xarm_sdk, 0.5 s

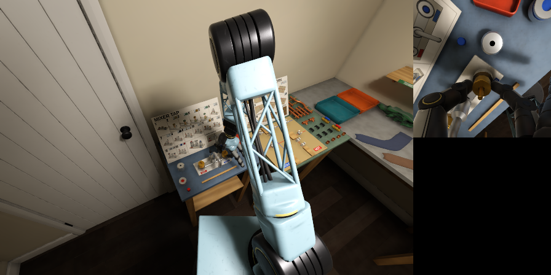R 590 101 64, 3 7 -100, -48 -87 -7, 32, tips 0 -29 176, 30 125 156, 0 26 180, -30 124 157. Base. Camera 17 205 907, 64 1 -77, 1 -100 0
arm.set_servo_cartesian([589.9, 100.7, 64.4, -175.9, 0.6, -28.8])
arm.set_gripper_position(178)
arm.move_thumb(0.0, -28.7, 175.7)
arm.move_index(30.3, 125.2, 156.3)
arm.move_middle(0.0, 26.5, 179.8)
arm.move_ring(-30.3, 124.3, 157.2)
base.move(0.0, 0.0, 0.0)

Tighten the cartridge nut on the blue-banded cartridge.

arm.set_servo_cartesian([589.5, 102.0, 64.8, -179.9, -0.1, -74.2])
arm.set_gripper_position(93)
arm.move_thumb(0.0, -20.5, 173.2)
arm.move_index(30.3, 125.8, 156.5)
arm.move_middle(0.0, 16.4, 177.1)
arm.move_ring(-30.3, 124.4, 157.5)
base.move(-0.1, 0.0, 0.0)
